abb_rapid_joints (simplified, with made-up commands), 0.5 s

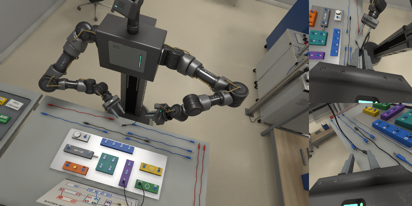R joints 47 30 -117 133 33 -48 -148, 315 26 892, 39 77 -50, 89 -46 0, 39. L joints 107 66 -107 133 -45 26 -112, 366 210 1081, -13 -68 -72, -99 16 2, 12. Torso joints 780. Base. Camera 885 224 1986, -56 0 -83, -24 96 16
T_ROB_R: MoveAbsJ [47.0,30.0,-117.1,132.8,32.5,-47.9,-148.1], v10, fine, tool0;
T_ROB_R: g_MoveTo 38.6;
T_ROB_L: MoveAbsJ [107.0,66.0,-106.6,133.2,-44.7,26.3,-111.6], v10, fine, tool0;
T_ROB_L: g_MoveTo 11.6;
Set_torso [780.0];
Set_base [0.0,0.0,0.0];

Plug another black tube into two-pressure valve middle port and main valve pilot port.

T_ROB_R: MoveAbsJ [47.0,30.0,-117.1,132.8,32.5,-47.9,-148.2], v10, fine, tool0;
T_ROB_L: MoveAbsJ [105.1,63.0,-101.4,133.1,-29.2,29.9,-101.6], v200, fine, tool0;
T_ROB_L: g_MoveTo 0.1;
